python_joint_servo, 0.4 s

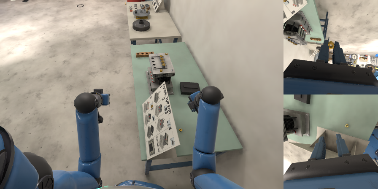R joints -3 14 119 0 -110 -121, 548 -193 307, 38 1 -92, -77 -55 -33, 32. L joints 8 -1 142 0 -99 0, 488 273 365, 67 10 -74, -14 99 0, 16. Torso joints 845. Base. Camera 104 12 924, 61 10 -79, 17 -99 0
right.servo_j([-0.052, 0.243, 2.069, -0.006, -1.918, -2.106])
right.gripper.move(0.032)
left.servo_j([0.138, -0.010, 2.472, -0.002, -1.723, 0.000])
left.gripper.move(0.016)
torso.move(0.845)
base.move(0.000, 0.000, 0.000)

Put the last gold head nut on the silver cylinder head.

right.servo_j([-0.049, 0.221, 1.840, -0.005, -1.820, -2.107])
left.servo_j([0.137, -0.010, 2.472, -0.003, -1.723, 0.000])
left.gripper.move(0.000)
